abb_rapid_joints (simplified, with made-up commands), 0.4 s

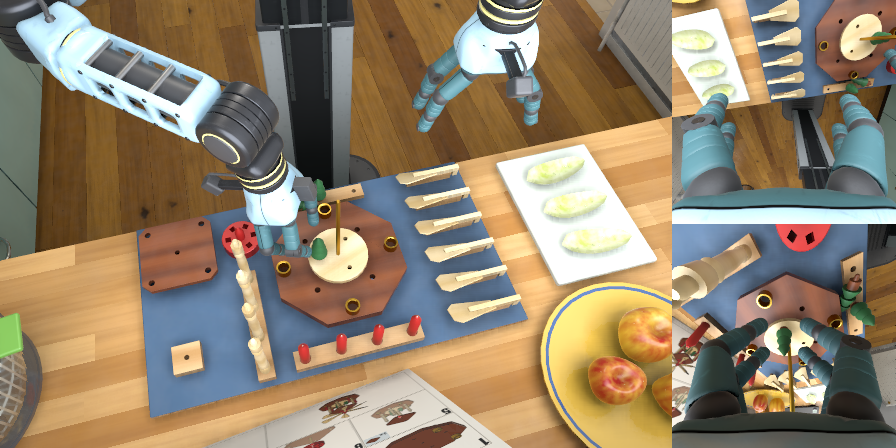R joints 85 25 -90 84 -91 75 73, 526 -33 109, 5 21 -98, -97 26 0, 32, tips 19 -24 131, 19 24 131, -19 25 131, -19 -25 131. L joints 103 51 -85 105 -78 102 -34, 451 201 258, 0 0 -100, 0 -100 0, 112, tips 19 66 131, 19 -66 131, -19 -66 131, -19 66 131. Torso joints 787. Base. Camera 886 -4 738, -51 4 -86, 8 100 0
T_ROB_R: MoveAbsJ [85.0,24.7,-90.2,83.5,-90.7,75.3,73.2], v10, fine, tool0;
T_ROB_R: g_MoveTo 32.0;
T_ROB_R: Set_thumb [18.5,-24.1,131.0];
T_ROB_R: Set_index [18.6,24.1,130.8];
T_ROB_R: Set_middle [-18.6,24.6,130.8];
T_ROB_R: Set_ring [-18.6,-24.9,130.8];
T_ROB_L: MoveAbsJ [102.8,50.8,-84.9,105.3,-78.1,102.1,-33.8], v10, fine, tool0;
T_ROB_L: g_MoveTo 111.7;
T_ROB_L: Set_thumb [18.6,66.1,131.0];
T_ROB_L: Set_index [18.6,-66.1,131.0];
T_ROB_L: Set_middle [-18.6,-66.1,131.0];
T_ROB_L: Set_ring [-18.6,66.2,131.0];
Set_torso [786.9];
Set_base [0.0,0.0,0.0];

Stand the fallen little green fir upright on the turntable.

T_ROB_R: MoveAbsJ [85.9,25.0,-89.7,83.8,-90.0,76.5,73.1], v30, fine, tool0;
T_ROB_R: g_MoveTo 32.1;
T_ROB_R: Set_thumb [18.5,-24.3,130.7];
T_ROB_R: Set_index [18.6,24.2,130.8];
T_ROB_R: Set_middle [-18.6,24.3,130.7];
T_ROB_R: Set_ring [-18.6,-24.5,130.8];
